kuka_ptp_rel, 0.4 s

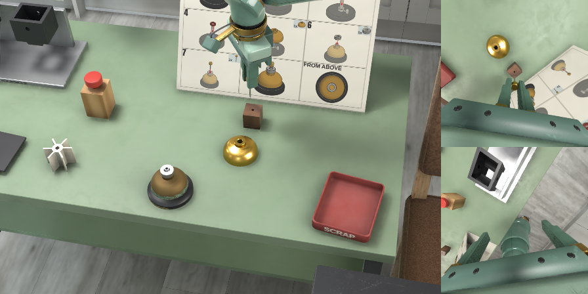R joints 108 25 -114 97 -104 83 -136, 469 -105 254, 0 0 -100, 0 -100 0, 110. L joints 20 79 -43 125 91 -88 -120, 312 375 133, 1 0 -100, -17 -99 0, 14. Torso joints 380. Base. Camera 852 1260 1114, -30 -58 -75, -85 52 -6

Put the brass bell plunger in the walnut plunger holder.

R: PTP_REL {A1 0.03, A2 0.06, A3 0.00, A4 0.12, A5 -0.03, A6 -0.01, A7 0.08}
L: PTP_REL {A1 -1.24, A2 -0.87, A3 -0.95, A4 -0.28, A5 -2.66, A6 1.09, A7 -0.21}
L: GRIP(10.9)
